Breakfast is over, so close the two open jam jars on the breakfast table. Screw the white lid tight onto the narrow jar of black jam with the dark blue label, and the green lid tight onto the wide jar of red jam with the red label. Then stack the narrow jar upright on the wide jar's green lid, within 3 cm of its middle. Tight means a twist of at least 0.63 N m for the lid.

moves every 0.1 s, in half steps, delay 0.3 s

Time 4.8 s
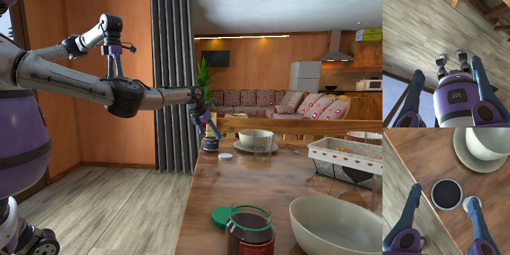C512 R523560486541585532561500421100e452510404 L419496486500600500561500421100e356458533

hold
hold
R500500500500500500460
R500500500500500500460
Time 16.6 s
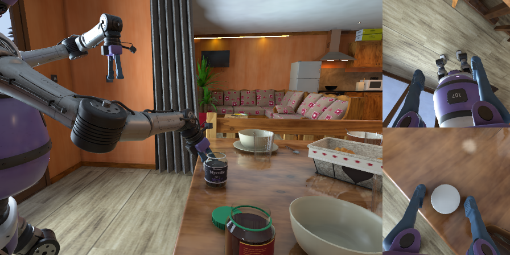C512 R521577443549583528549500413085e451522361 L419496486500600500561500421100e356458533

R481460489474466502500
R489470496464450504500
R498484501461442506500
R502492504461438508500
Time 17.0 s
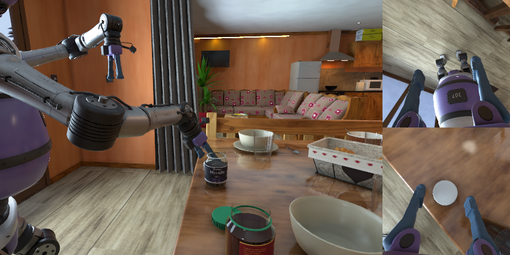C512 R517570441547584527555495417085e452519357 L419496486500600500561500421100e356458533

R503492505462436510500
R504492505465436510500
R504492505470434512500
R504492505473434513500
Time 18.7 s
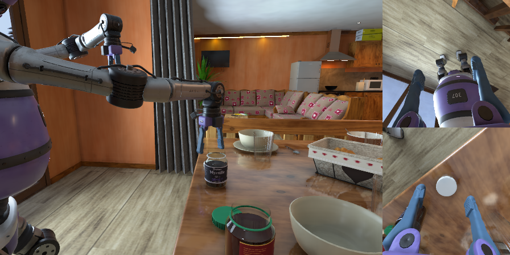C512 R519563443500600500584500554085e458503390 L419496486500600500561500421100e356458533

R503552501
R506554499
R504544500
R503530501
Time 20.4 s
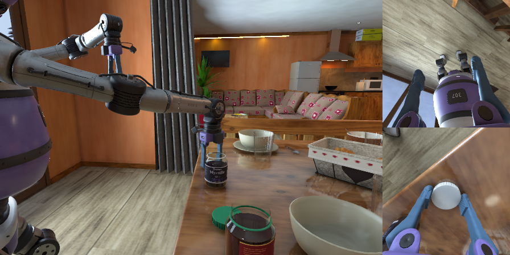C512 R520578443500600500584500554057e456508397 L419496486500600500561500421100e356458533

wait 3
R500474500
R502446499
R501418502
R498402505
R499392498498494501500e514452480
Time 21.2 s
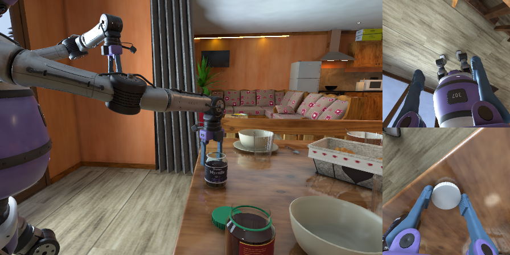C512 R520576443500600500584500554057e456507395 L419496486500600500561500421100e356458533

R497396486498484501500e514450473
R498418461501460502500
R501444439501438502500
R502474428498428501500
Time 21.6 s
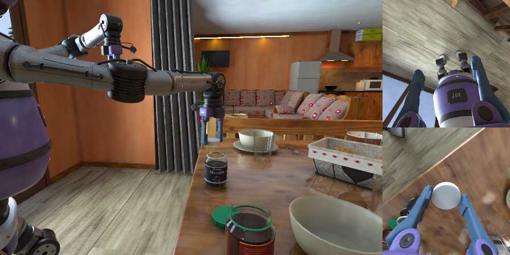C512 R520552443501600500582499557057e459499390 L419497486500600500561500421100e356458533

R501492426500424500500
R499500425501424502500
R497500426499424503500
R499500429498428501500
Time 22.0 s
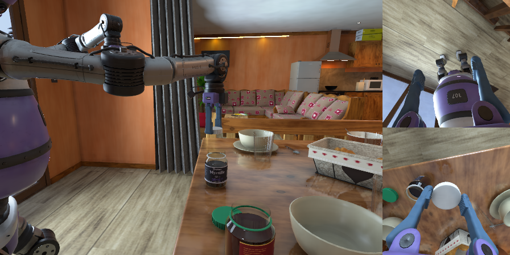C512 R520541429501600500547500588057e461494377 L419497486500600500561500421100e356458533

R501502435500434500500
R500504451500448500500
R499504467500464500500e495492471
R498502483498482501500
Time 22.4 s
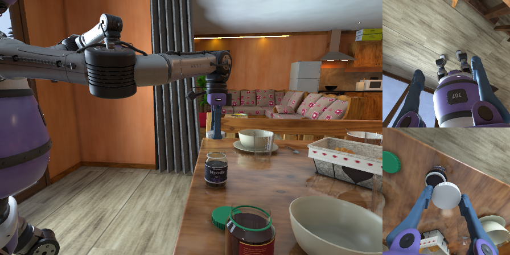C512 R519541413500600500492500600057e460495362 L419496486500600500561500421100e356458533

hold
hold
hold
R500514500
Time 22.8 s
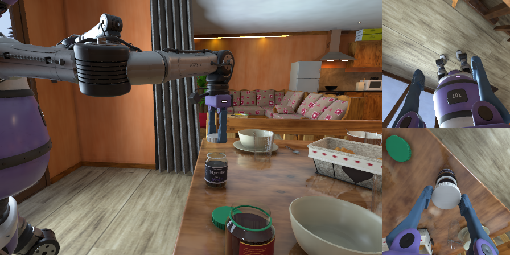C512 R519542407500600500470500595057e458494355 L419496486500600500561500421100e356458533

R499528498
R501534497
R502532499
R500524500502502499500
R500516500502508499500
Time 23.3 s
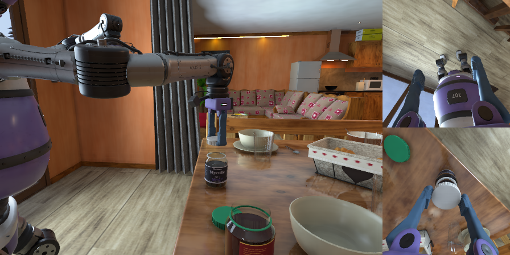C512 R519545407500600499470500595057e458495355 L419496486500600500561500421100e356458533

R500512500500514500500
R500514500500518500500
R502516499498526501500
R501520497498534501500
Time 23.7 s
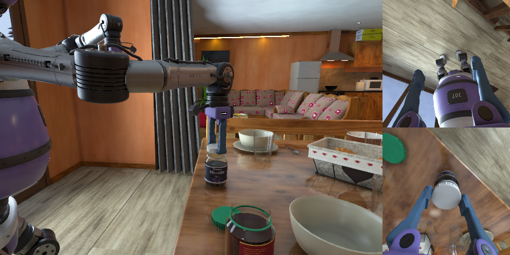C512 R519550406500600500473500596057e458497355 L419496486500600500561500421100e356458533

R501522497496544502500
R502522495495556503500
R504524494495572503500
R505524491495586503500
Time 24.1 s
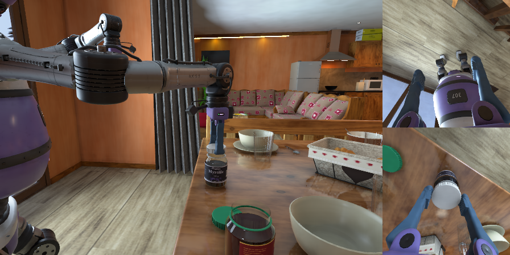C512 R519550407501600502487498599057e458497354 L419496486500600500561500421100e356458533

R500524491495596504500e499504503
R497524490495602504500e502502504
R500516496497602504500
R500512500499602503500
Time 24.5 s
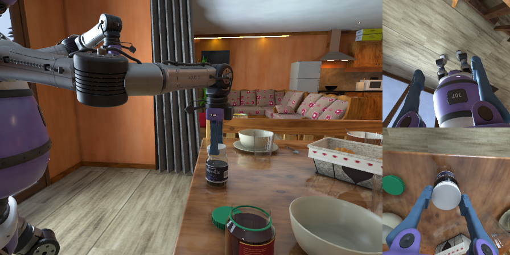C512 R520551408502600503533497594057e458499355 L419496486500600500561500421100e356458533

R498512501500602500500
R498512501500602500500 L504504498499502498500
R498512501500602500500 L512516488494510492500
R498512501500604500500e502502499 L523534478490520485500
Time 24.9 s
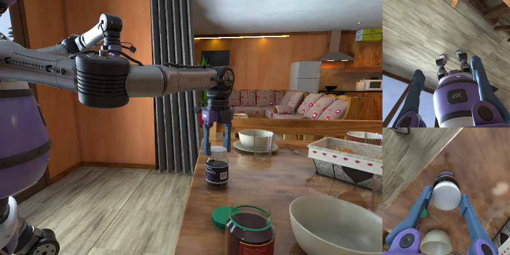C512 R520553407500600500593500536057e458499356 L419496486500600500561500421100e356458533

R498512501499602503500 L534554465486530476500
R498510501501602502500 L545568456484536468500
R499510503500602500500 L549570449483540461500
R499510503500602500500 L550570447484542459500
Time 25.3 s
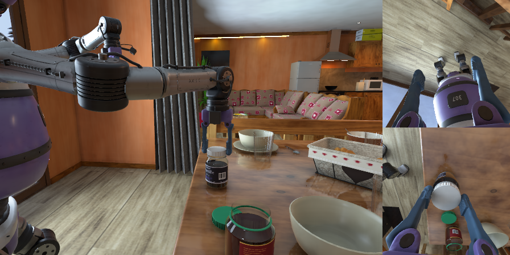C512 R520553407501600500592499460057e458500355 L421500483506600496555493416100e356461534

R501510502500604500500 L549570449487540455500
R503510501500604500500e499502503 L548572452491538453500
R503508501500602500500 L548574452491538451500
R503508501500602500500 L550574451495536449500
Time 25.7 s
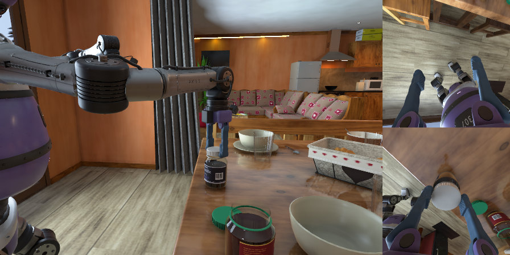C512 R519553406500600500538500408057e457501356 L431515472529593479523472407100e357476538

R501508497498602501500 L547574450499532447500
R500508496498602501500 L548574448500530445500
R500506496498602501500 L547572450501528444500
R501506497498604501500e500502500 L544572454504526445500
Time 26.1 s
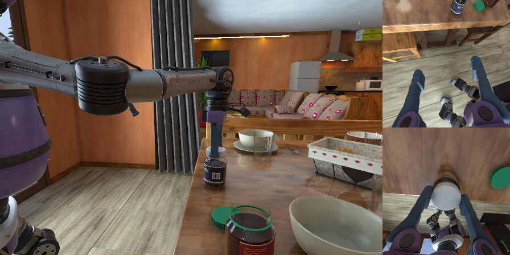C512 R520553407500600500471501404057e457502356 L440529463549579464488465407100e356493538

R501506497501604502500 L542566455503520447500
R500506496501600502500 L541560456505516451500
R498506496499584503500 L529546464506512462500
R499506498499562503500 L517532476503506474500
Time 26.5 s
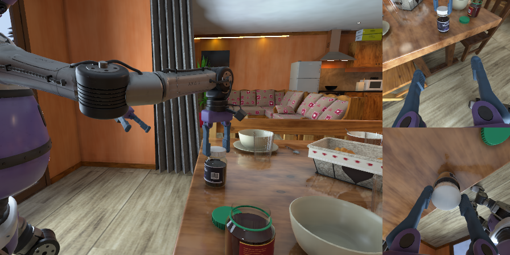C512 R519553407501600500408501461057e457503356 L452547451569552449452480415100e356511533

R499506498498536501500 L510516488502502486500
hold
L502502499
hold
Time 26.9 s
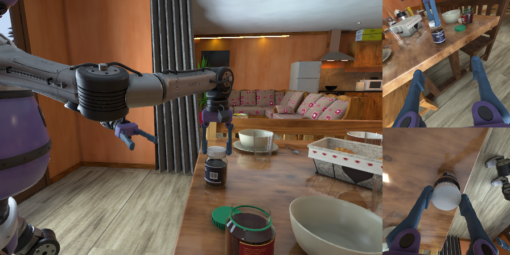C512 R519553407501600500402500518057e457505357 L458557443575534444441497419100e355526524

hold
L500500500
R498492496
R500470496
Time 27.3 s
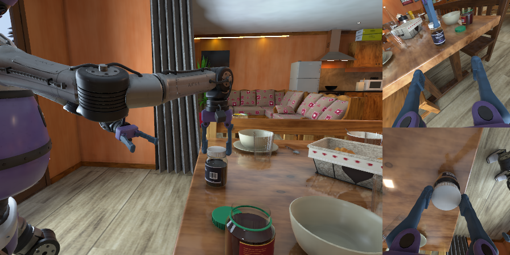C512 R519553407501600500404501528057e457505357 L458558442576531444441500419100e355528523

R493446504501484502500
R478436515500458500500
R466448521500434500500e500478487
R461474521500420500500e498486483
R459492520501414502500e495498485
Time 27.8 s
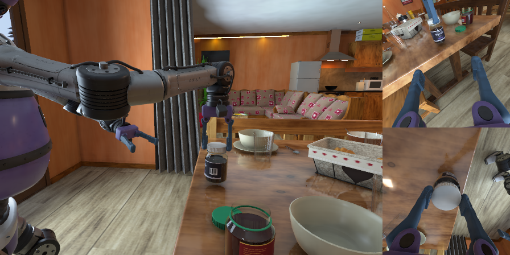C512 R519549406500600500403500526057e457503357 L459558442576532444441500419100e355528523

R456498519501412502500e496500487
R454498520500412500500e496498487
R456500519500412500500e497500488
R458498518501412502500e498500492
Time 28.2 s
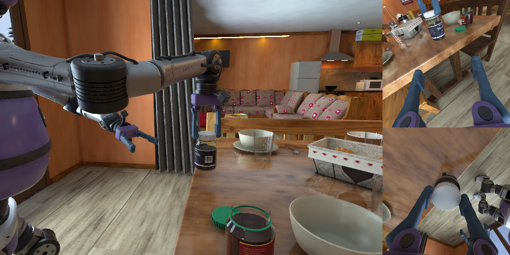C512 R512541411501600500403500474057e457500353 L458558442576531444441500419100e355528523

R461496519501414502500e500500496
R460496522500414500500e499498498
R458496523500412500500e500498500
R456498524500412500500e501498502 L506502495
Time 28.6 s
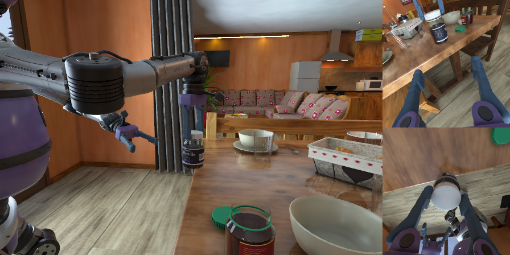C512 R502542415501600500442500419057e456500350 L458558442576531444441500419100e355528523

R455500527500412500500e502500504 L521504483
R456498524500412500500 L537500471
R459496520500412500500 L547500464
R453496523498418501500 L552500461
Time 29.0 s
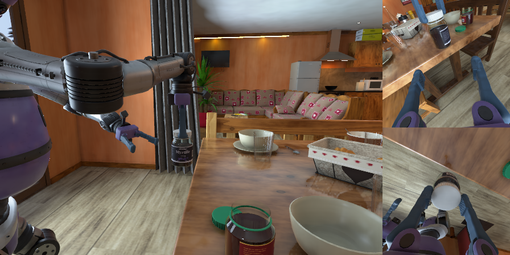C512 R492541420500600500514500401057e456500350 L459558442576532444441500419100e355527522

R445500529498430501500 L552500461
R447500533501450502500 L545500465
R456500528501478502500 L532500475
R469498519 L518500487
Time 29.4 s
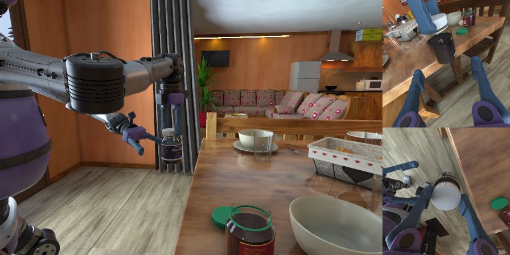C512 R484541425501600500566500425057e456501351 L467558435576531443441500420100e364523512

R487498509500500500500 L506500495
hold
L500500500
R500496500
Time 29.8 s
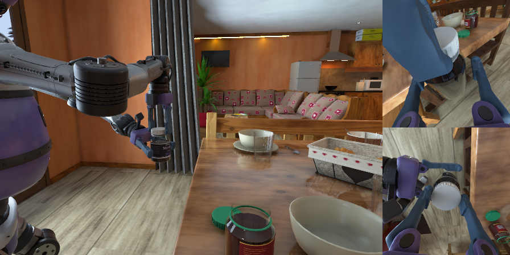C512 R473542432500600500586500448057e457502355 L477558428576531444441500420100e371518503

L500500500499500498460
L500500500499500498460
L500500500500500500460
L500500500500500500460
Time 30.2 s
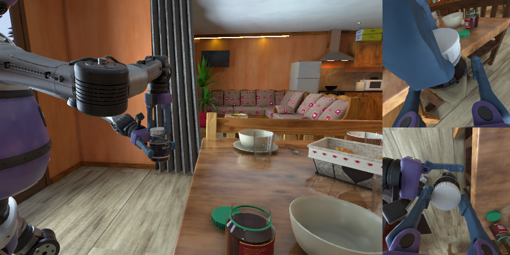C512 R472542432500600500586500448057e457502355 L477558428576531444441500419100e371518503

L499500498500500500490
L497500499500500500490
R500498500500518500500 L498498501500500500490
R501498502500550500500 L500498500
